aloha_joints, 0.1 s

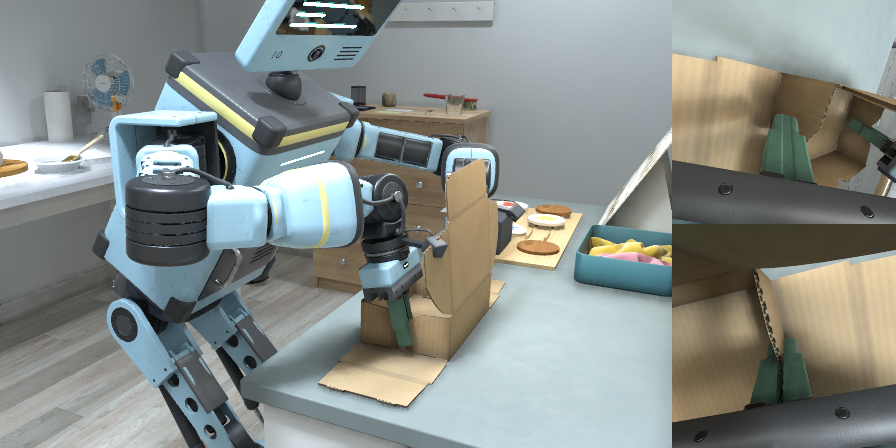R joints 122 57 -94 125 75 -82 70, 478 -244 28, 26 -1 -97, -3 -100 0, 2. L joints 106 37 -81 113 -101 50 -103, 502 4 48, 20 -68 -71, -2 -72 69, 0. Torso joints 352. Base. Camera 780 -1100 447, -42 87 -27, 90 44 1
[1.853, 0.654, -1.407, 1.968, -1.760, 0.869, -1.794, 0.00, 2.136, 0.997, -1.647, 2.174, 1.304, -1.424, 1.228, 0.02, 0.352, 0.000, 0.000, 0.000]

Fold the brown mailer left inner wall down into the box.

[1.893, 0.675, -1.398, 2.032, -1.837, 0.912, -1.691, 0.00, 2.128, 0.995, -1.653, 2.167, 1.304, -1.419, 1.225, 0.00, 0.351, 0.000, 0.000, 0.000]
